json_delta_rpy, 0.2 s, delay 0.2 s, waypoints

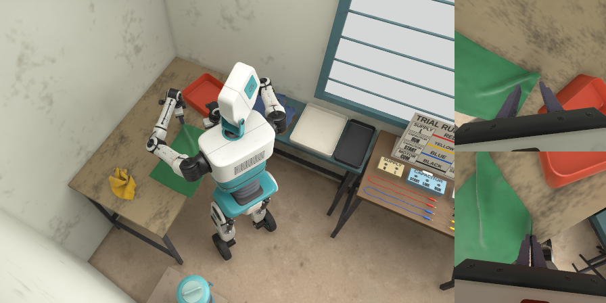R 379 -46 850, 0 8 -100, -21 -97 -8, 5. L 551 78 930, 11 -6 -99, 94 -33 12, 50. Base. Camera -698 445 2596, 46 -24 -85, -53 -85 -4

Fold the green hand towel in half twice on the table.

{"right": {"position": {"x": 1.1, "y": 0.4, "z": -0.4}, "rotation": {"roll": -0.2, "pitch": 0.2, "yaw": 0.5}, "grip": 0.03}, "left": {"position": {"x": 22.2, "y": -15.0, "z": -61.9}, "rotation": {"roll": 3.4, "pitch": 7.0, "yaw": 3.6}, "grip": 0.35}}
